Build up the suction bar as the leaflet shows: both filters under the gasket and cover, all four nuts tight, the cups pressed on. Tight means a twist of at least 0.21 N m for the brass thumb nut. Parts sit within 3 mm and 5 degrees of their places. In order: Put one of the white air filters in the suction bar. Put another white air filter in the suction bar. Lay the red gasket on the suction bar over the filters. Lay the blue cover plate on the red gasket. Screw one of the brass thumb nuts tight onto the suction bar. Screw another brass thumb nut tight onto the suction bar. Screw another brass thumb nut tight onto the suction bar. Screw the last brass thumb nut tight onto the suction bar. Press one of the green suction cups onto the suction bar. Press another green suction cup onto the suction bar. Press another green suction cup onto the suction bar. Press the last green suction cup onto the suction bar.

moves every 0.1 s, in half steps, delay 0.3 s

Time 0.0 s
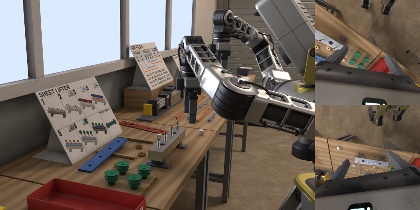C514 R560553576500600500505500400110e611525620 L527575508500600500505500400110e545545442

hold
B500500498
B502500492
B503500483
B505500475
B506500467
R502500501 B508500459
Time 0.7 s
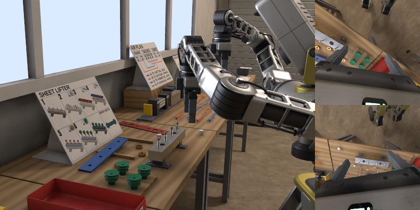C514 R561553577500600500503500400110e612525620 L526575509500600500503500400110e544545443

L501500503 B509499452
B510499446
B511499440
B512500435
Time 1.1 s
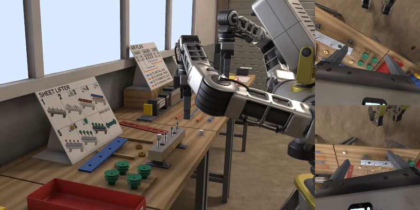C514 R567553584500600500492500400110e621525621 L525575520500600500492500400110e536545451

B513500431
B514499427
B514499423
R501500503 B514499421
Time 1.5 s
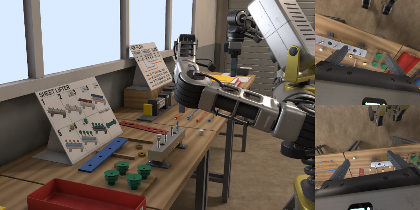C514 R577553593500600500476500403110e638526621 L525575537500600500476500403110e524545470

B515499420
L500500500 B515498419
B515499420
B515499421
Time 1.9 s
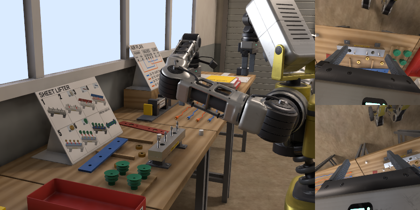C514 R594553603500600500454500411110e660526615 L530575561500600500453500411110e513545495

B514499423
B513499426
B513499430
B513499435
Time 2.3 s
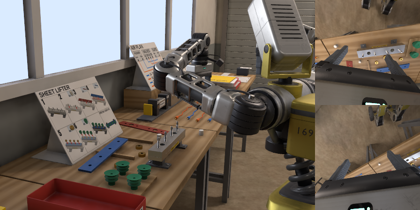C514 R614553609500600500433500426110e681526605 L541575584500600500433500426110e509545524

B511499440
B510500446
B509500452
R498500499 B508500459
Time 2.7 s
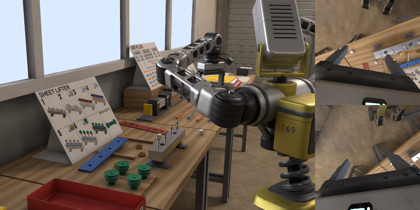C514 R634553610500600500417500444110e696526591 L557575603500600500417500444110e511545550

B506500467
L498500499 B504500475
R498500499 B503500483
R497500501 B502500491
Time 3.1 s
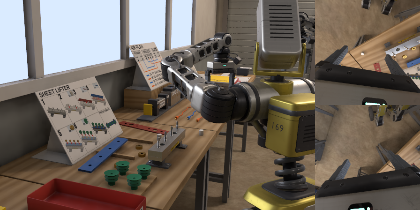C514 R644553608500600500411500455110e705526580 L567575611500600500411500455110e515545567

B501500500
B502500510
B505500520
B508500530
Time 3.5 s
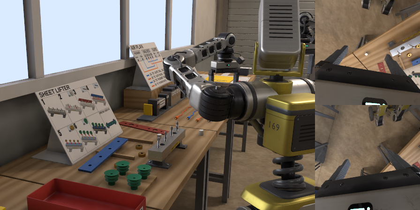C514 R648553607500600500408500460110e707525575 L572575614500600500408500460110e518545573

L497500501 B510500539
R497500501 B512500548
L498500499 B514501556
B515501563
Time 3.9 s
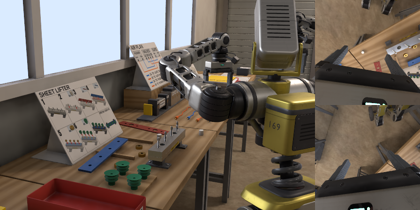C514 R642553611500600500411500455110e703525583 L566575614500600500411500455110e514545570

B516501568
B518501573
B519501576
B519502578
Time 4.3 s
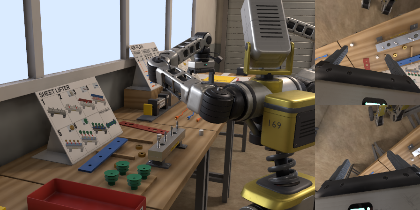C514 R623553622500600500420500441110e687525604 L547575611500600500420500441110e503545560

L498500499 B519502578
B518501576
B518501573
B517501570
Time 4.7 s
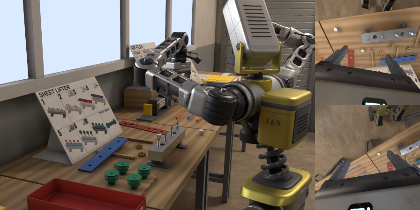C514 R590553632500600500438500422110e661525629 L519575602500600500438500422110e492545543

B516501565
B514501559
B512501551
L502500501 B510500542
